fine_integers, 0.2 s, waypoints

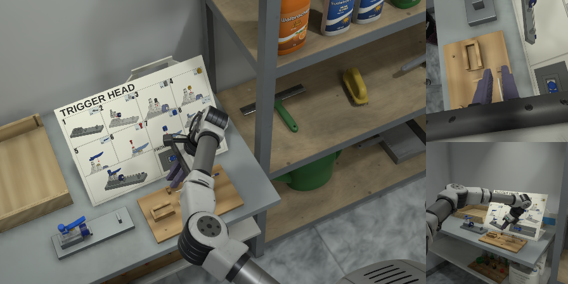R 795 315 69, -19 55 -81, 95 32 0, 16. Base. Camera -91 262 1422, 59 -4 -80, -12 -99 -4
79520,31497,6926,-15115,-21120,-4843,1619,0,0,0

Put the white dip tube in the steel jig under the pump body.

81083,27818,5975,-15283,-21364,-4688,1620,14,41,3
